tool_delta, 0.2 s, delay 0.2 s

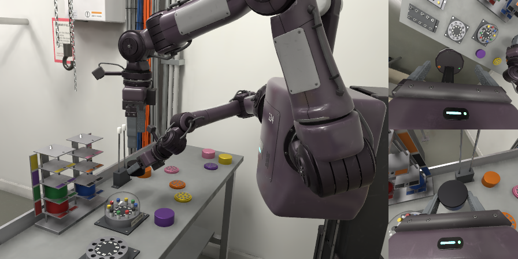R -181 502 1140, -64 65 41, 54 0 84, 66. L -124 253 770, 0 100 0, 1 0 100, 110. Base. Camera 1424, 2 29 96, 100 -6 0

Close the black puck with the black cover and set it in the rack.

R495401479510500492490 L500500500 B500500500
